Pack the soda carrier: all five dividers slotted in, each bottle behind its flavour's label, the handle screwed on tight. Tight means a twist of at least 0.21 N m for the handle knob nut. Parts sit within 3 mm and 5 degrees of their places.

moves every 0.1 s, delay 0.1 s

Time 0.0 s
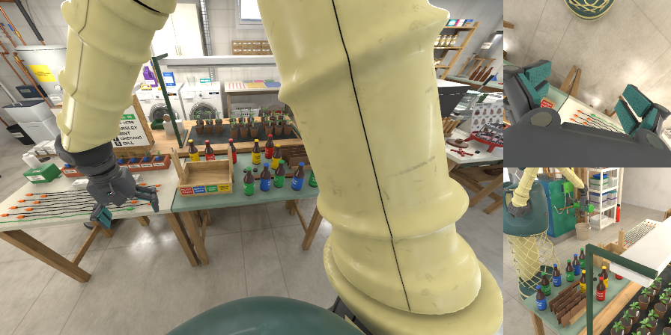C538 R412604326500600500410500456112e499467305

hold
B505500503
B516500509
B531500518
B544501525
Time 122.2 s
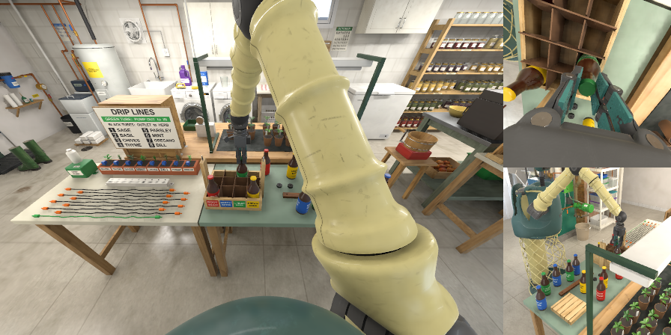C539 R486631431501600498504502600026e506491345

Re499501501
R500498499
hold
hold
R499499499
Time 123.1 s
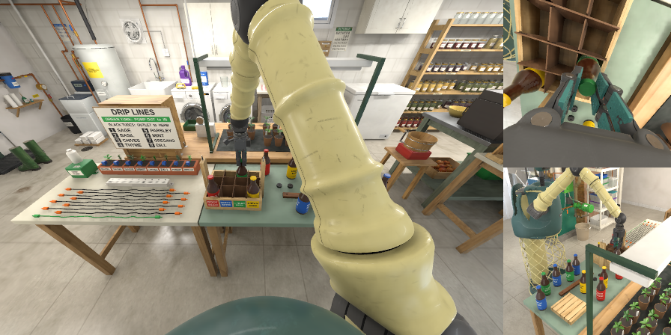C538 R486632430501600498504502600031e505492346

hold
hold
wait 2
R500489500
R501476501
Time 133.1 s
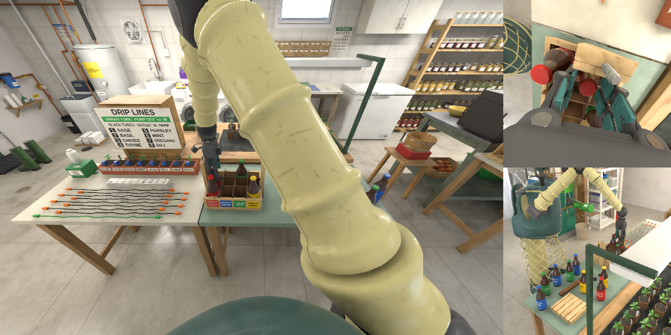C538 R452632415500600500503500600041e485492333

R502475499
R511464496
R522461492
R535468489
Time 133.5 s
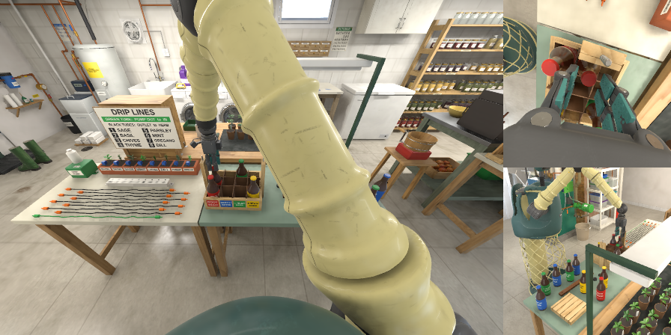C538 R455621414500600500503500600041e490484327

R544479485
R549490483
R550497483
R550499484e531483495
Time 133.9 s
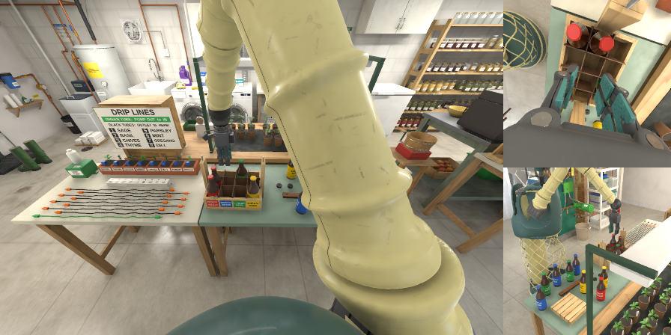C538 R474613407500600500503500600041e502474321

R550498485500500499509e532485495
R551497486e531486494
R552497486e529488494
R551497487
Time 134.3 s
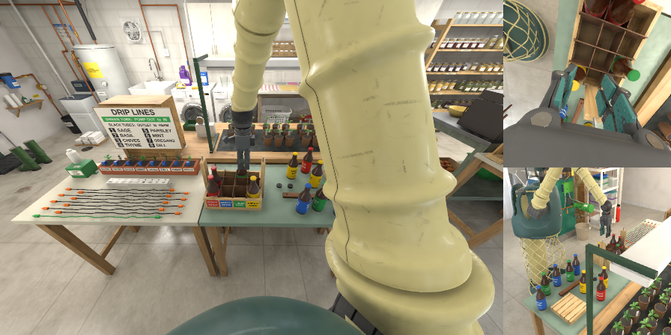C538 R496612401500600501503499600050e516467319

R552498487
R552497488
R551496488
R552496488
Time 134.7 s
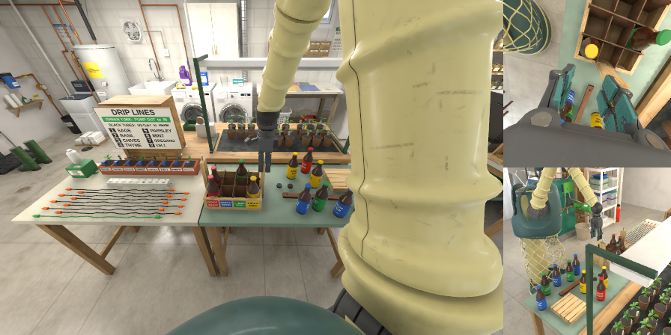C538 R521611395500600500503500600050e530463316

R552497489
R552498490e534495495
R552500490
R552505490
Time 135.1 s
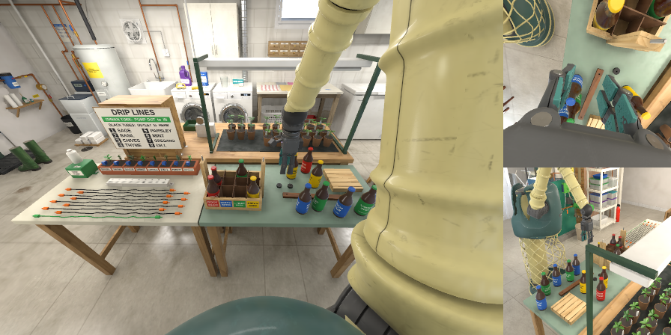C538 R541611391500600500503500600050e545461313

R549511490
R540522492
R531531493
R517529497
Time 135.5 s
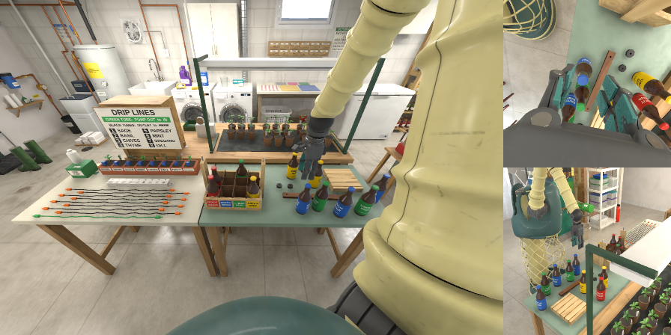C538 R560618387500600500503500600050e556463318

R506522499
R500512499
R499505499
R499501500500500500500
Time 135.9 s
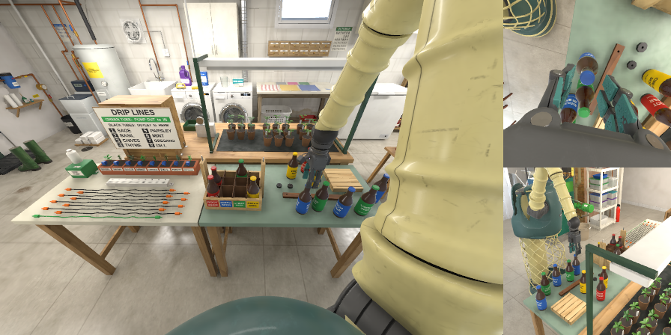C538 R563626386500600500503500600050e557466323

R500501500
hold
hold
R499507500
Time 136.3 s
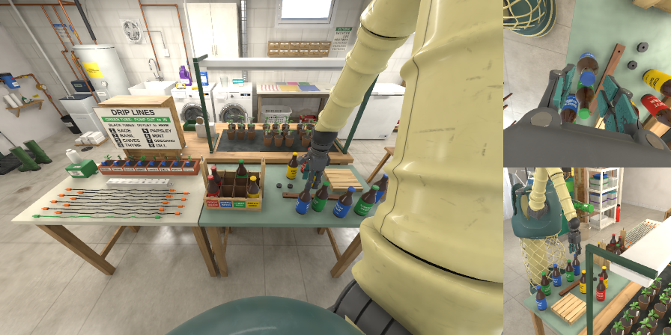C538 R563627386500600500503500600050e557466324

R499516500e504509513
R499520500
R500517500
R499509499
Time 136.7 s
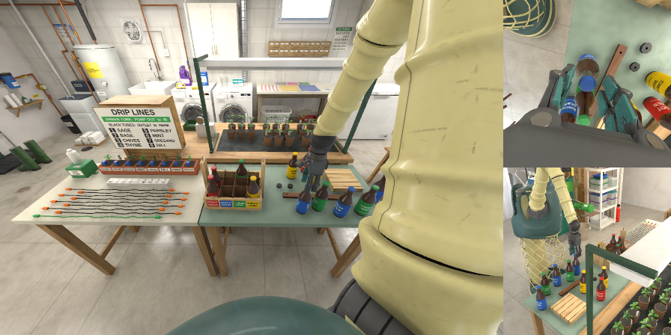C539 R563634386500600500503500600050e558470329

R499502499
hold
R500499500500501500460
R500500500500501500460
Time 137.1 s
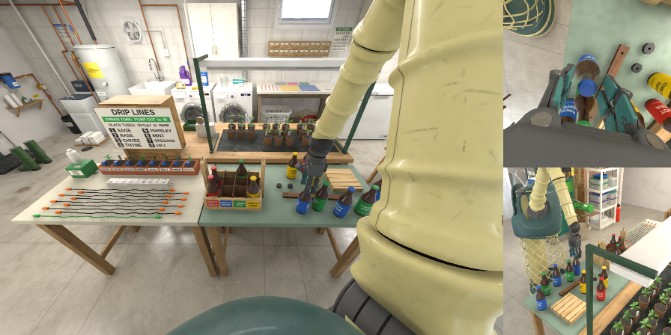C538 R563634387500600500503500600048e558471330

R500500500500500500460
R500499499500499500469
hold
hold
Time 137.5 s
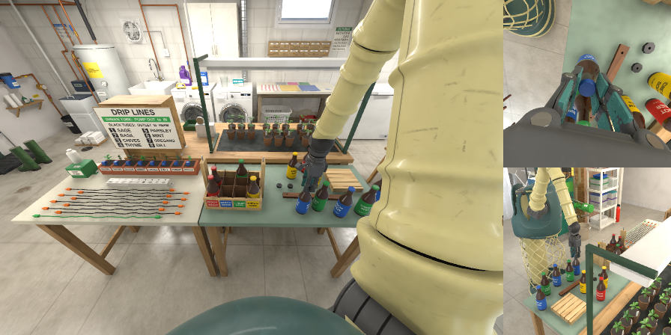C538 R563634386500600500503500600026e558471330

hold
hold
R499487500
R498473500
R493458500
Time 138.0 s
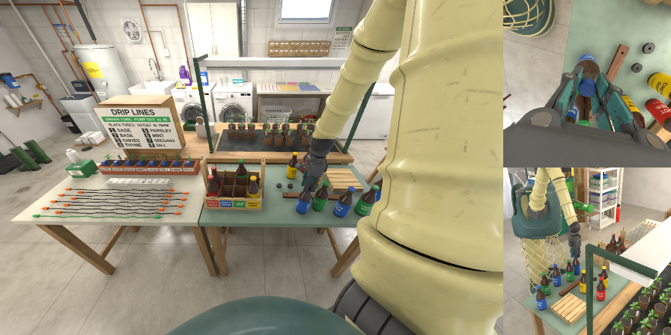C539 R563632386500600499503501600026e557468326

R486449500e490477461
R478448502e486479462
R472453504e482483466
R466457506e478487470
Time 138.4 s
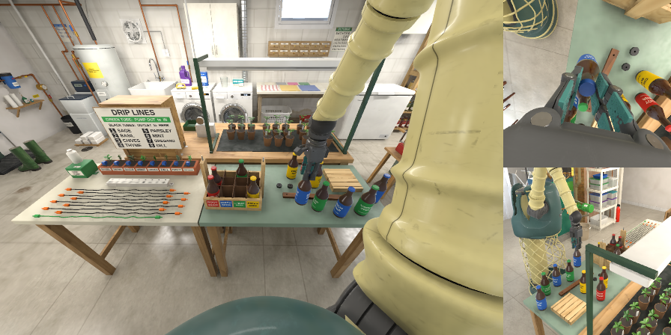C538 R555610388500600499503501600026e551459311

R461460506e476490474
R458463506e476492478
R456467506e476494481
R454469506
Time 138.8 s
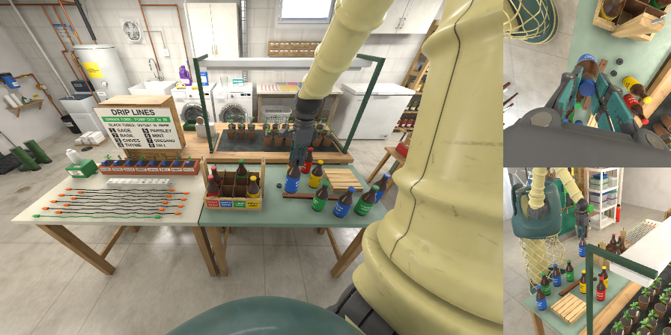C538 R540596390500600499503501600026e541456301

R453472506
R452473506
R450475507
R450477509e477502495
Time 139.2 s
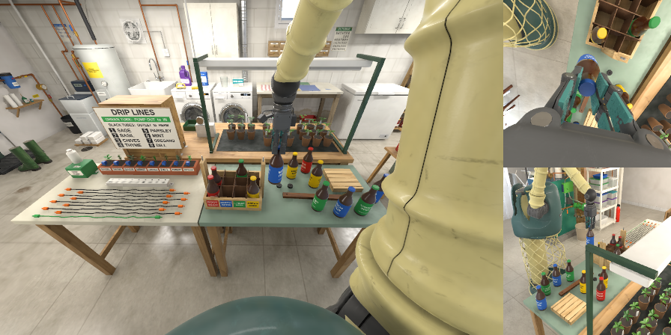C538 R520584392501600499503501600026e529455296

R451479512
R456482521
R459486531
R461490537
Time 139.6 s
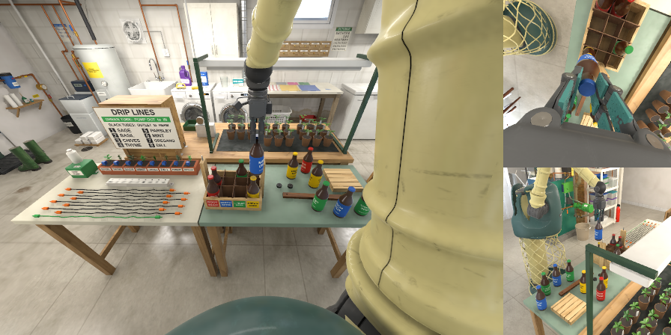C538 R498575401501600499503501600026e519458300

R462493539
R462497538e481518531
R463503537e482520533
R466513535
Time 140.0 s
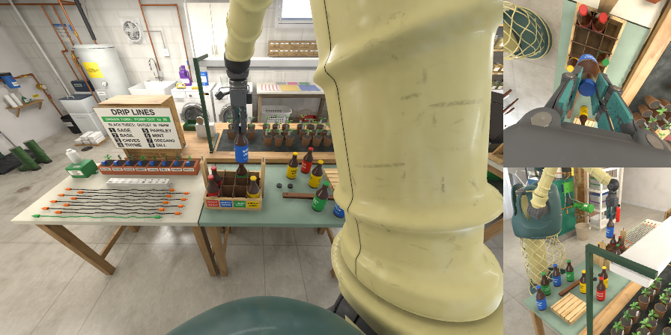C538 R481575418501600499503501600026e509466313

R469522533
R474534527
R481543519
R490548510
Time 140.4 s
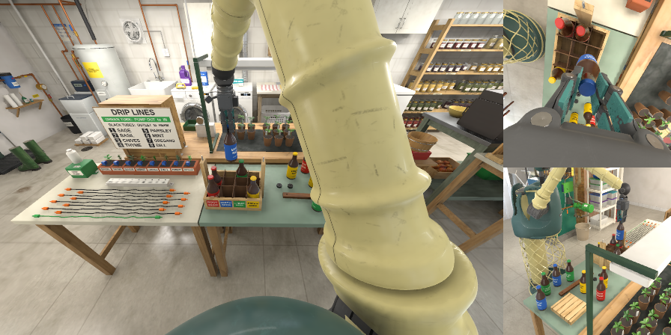C539 R471587429500600499503501600026e501478326

R496547505
R499537501
R500523499
R500511498
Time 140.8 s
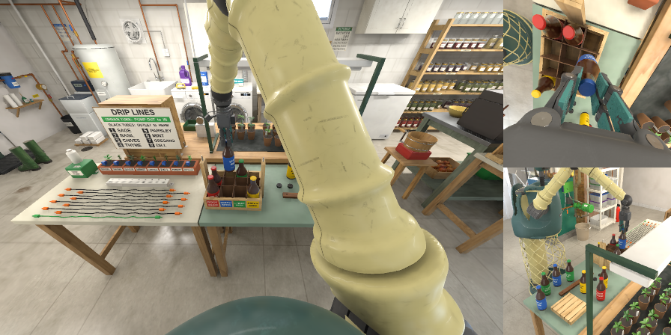C539 R469606431500600500503500600026e497484333

R500504498
R500500499
hold
hold
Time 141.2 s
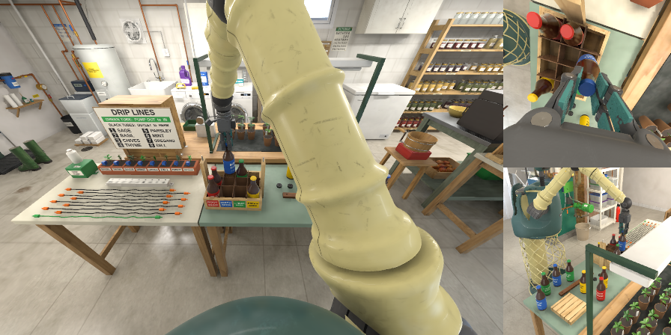C539 R469608431500600500503500600026e497485333

hold
R500501500e504501503
R500505500
R500509500
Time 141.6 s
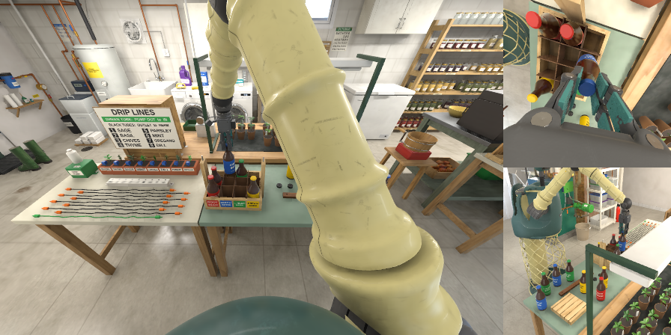C538 R469609431500600500503500600026e498485335

R499511500
R499517499
R500524499
R500531499
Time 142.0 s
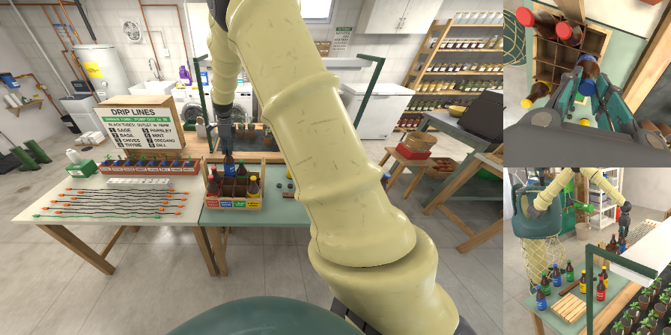C538 R468617431500600500503500600026e496489338

R500533500
R500527499
R500518499
R500508498
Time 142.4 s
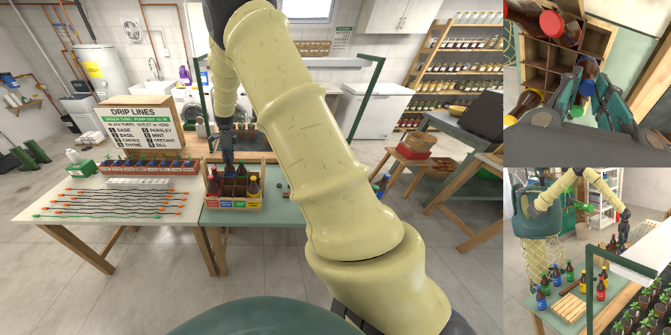C539 R468630431500600500503500600026e494495342

hold
hold
R500499500
R500501500
R500502500
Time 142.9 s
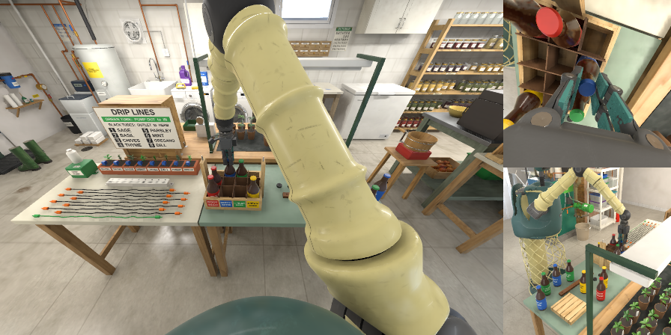C538 R468631431500600500503500600026e494495343

R500503500500500500515
R500501499
hold
hold
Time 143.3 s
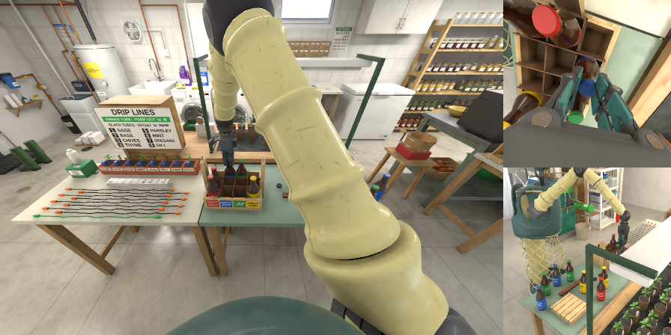C538 R468632431500600500503500600026e494496343

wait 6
R500500500
hold
hold
R500500500
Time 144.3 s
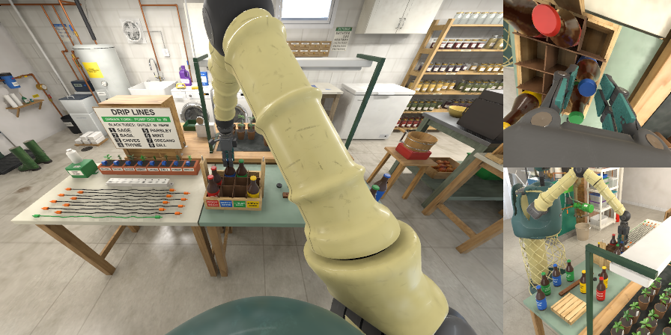C538 R469632431500600500503500600041e494496344

hold
R500498500
R500488500
R502476500
R512468502
R524467505
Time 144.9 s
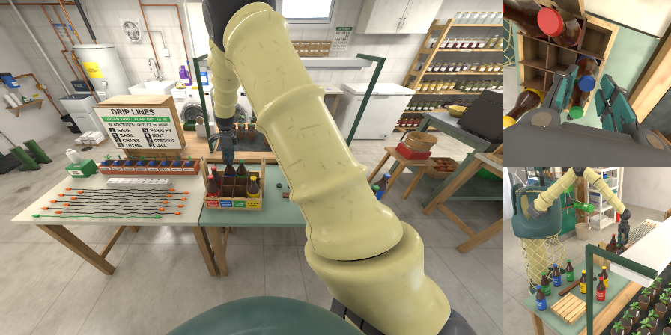C538 R470625431500600500503500600041e496491340

R538480509e528486501
R549494510e533491508
R554502510
R554502511500500500509
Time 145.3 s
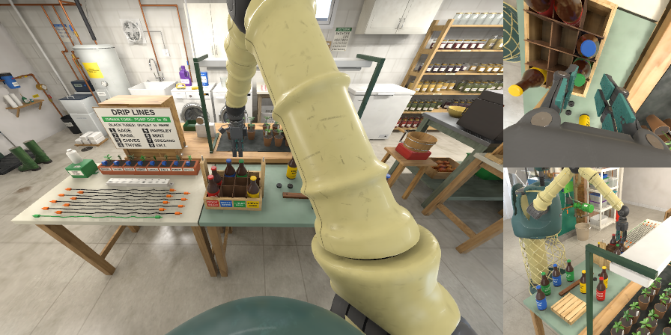C538 R487619435500600500503500600041e509487343

R553502511
R553502511
R554502511
R553502510e532501509
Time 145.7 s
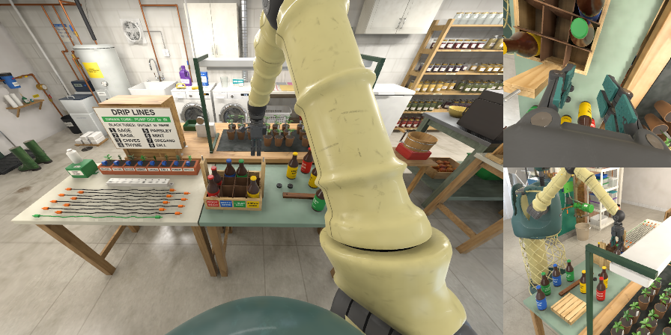C538 R510620440500600500503500600050e523487347

R551502510e533502509
R553501511e533503509
R552502511e531504509
R553502512e531506509
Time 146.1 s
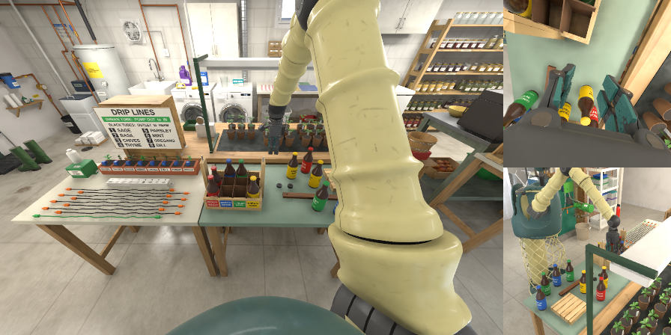C538 R533621445500600500503500600050e537488351

R553502512e531507508
R551502511e530507507
R542503509e525507506
R530504506e517507505
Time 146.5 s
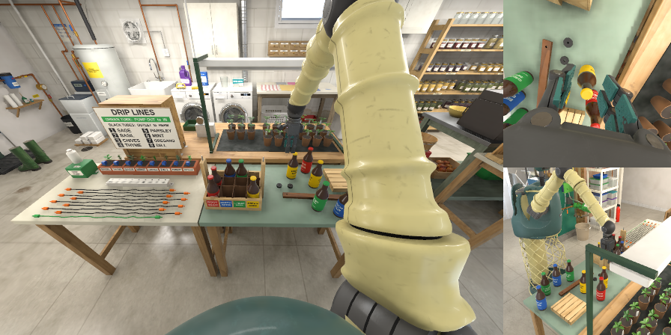C538 R556622450500600500503500600050e550492355

R515507503e508506505
R504509501e501505505
R499509500e499504504
R499506499
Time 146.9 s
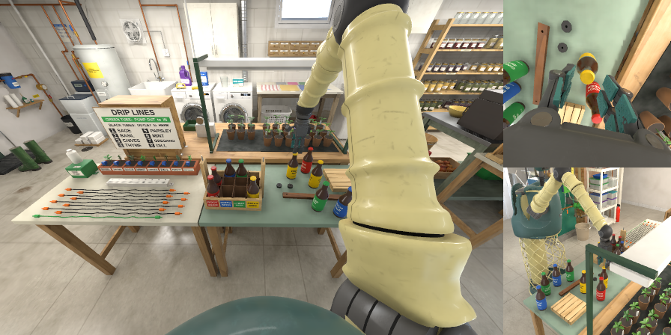C538 R562626452500600500503500600050e553494357

R500502499
hold
hold
hold
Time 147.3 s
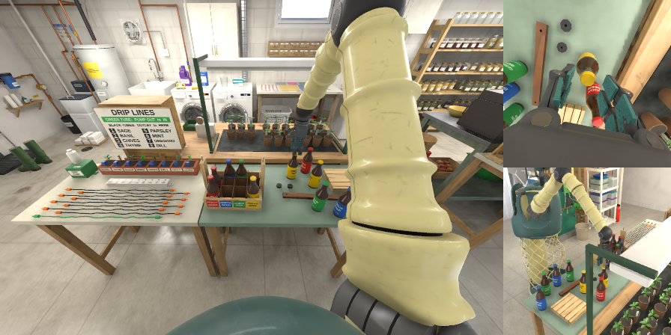C538 R562627451500600500503500600050e553494357

hold
R499508500
R499516500
R499520500500501500500
R500517500
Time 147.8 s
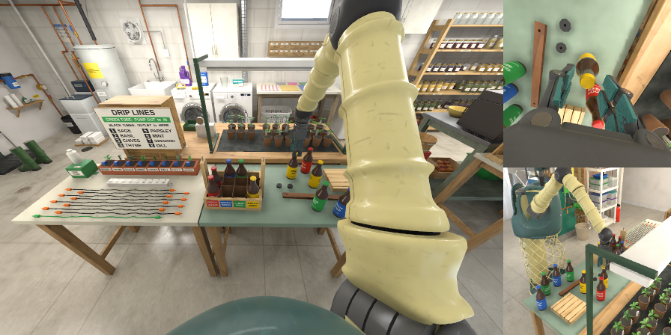C539 R561632452500600500503500600050e552497360

R500510499
hold
hold
R499499499500500500460
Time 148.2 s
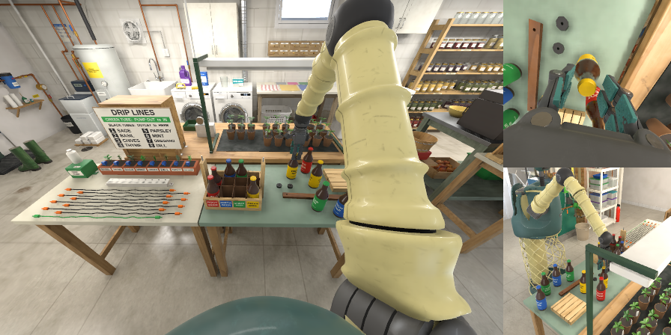C538 R562635452500600500504500600050e552499361

R499499500500500500460
R500499500500500500460
R500499499500500500461
hold
